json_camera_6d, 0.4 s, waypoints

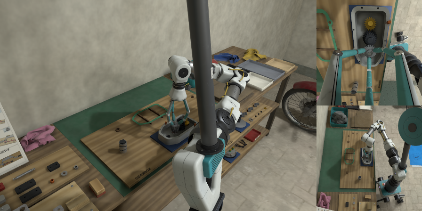R 86 82 1244, -5 84 55, 27 54 -80, 29, tips 0 -21 199, 19 10 199, -18 10 199. Base. Camera 872, 3 -83 -56
{"arm": {"position": [0.086, 0.082, 1.244], "rotation": [0.962, -0.109, 0.249, 0.268, 0.537, -0.800], "gripper": 0.029, "thumb": [0.000, -0.021, 0.199], "index": [0.019, 0.010, 0.199], "middle": [-0.018, 0.010, 0.199]}, "base": [0.000, 0.000, 0.000]}

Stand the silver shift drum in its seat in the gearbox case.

{"arm": {"position": [0.086, 0.073, 1.237], "rotation": [0.962, -0.110, 0.249, 0.268, 0.537, -0.800], "gripper": 0.031, "thumb": [0.000, -0.023, 0.199], "index": [0.019, 0.011, 0.199], "middle": [-0.019, 0.010, 0.199]}, "base": [0.000, 0.000, 0.000]}
